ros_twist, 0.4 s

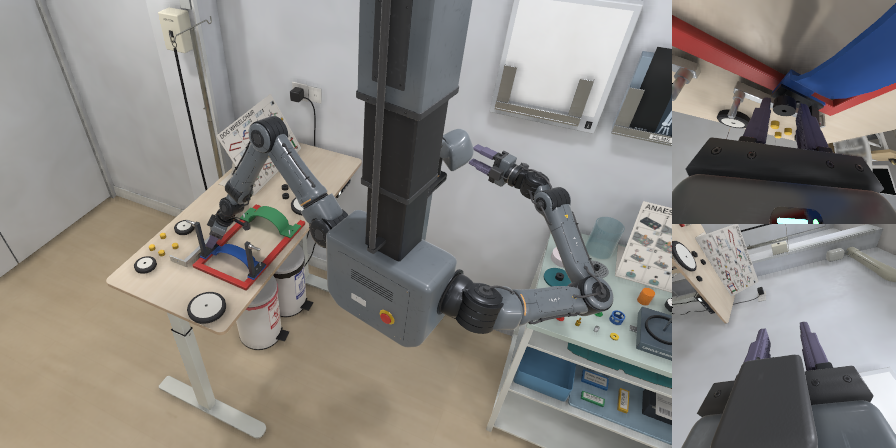R 512 28 1335, 9 99 6, 2 -6 100, 44. L -53 760 940, -27 42 -87, -84 -54 0, 37. Base. Camera -818 -484 2228, 58 48 -66, 63 -77 -1

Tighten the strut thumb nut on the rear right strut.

right_twist: {linear: {x: 0.000, y: 0.000, z: 0.000}, angular: {x: 0.00, y: 0.00, z: 0.00}}
right_gripper: {position: 0.044}
left_twist: {linear: {x: -0.004, y: 0.001, z: 0.000}, angular: {x: 0.02, y: 0.00, z: 1.38}}
left_gripper: {position: 0.037}
cmd_vel: {linear: {x: 0.000, y: 0.000}, angular: {z: 0.000}}
